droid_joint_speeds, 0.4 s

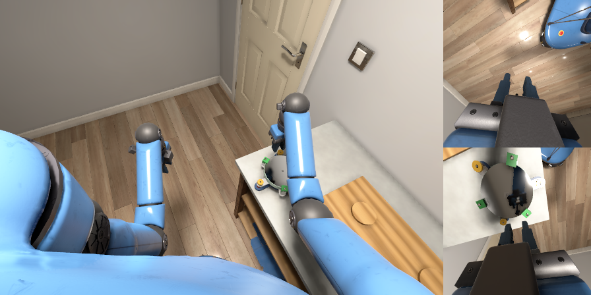R joints -18 34 77 0 -111 163, 597 -46 178, 1 0 -100, -58 81 0, 22. L joints 25 3 108 2 -109 -108, 420 364 98, 4 -2 -100, -99 -10 -4, 30. Torso joints 798. Base. Camera 97 22 852, 53 17 -83, 31 -95 0

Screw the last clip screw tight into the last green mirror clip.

[0.08, 0.03, 0.05, 0.01, -0.09, -0.07, 0.03, 0.01, 0.00, 0.00, 0.00, 0.00, 0.00, 0.68, 0.000, 0.000, 0.000, 0.000]
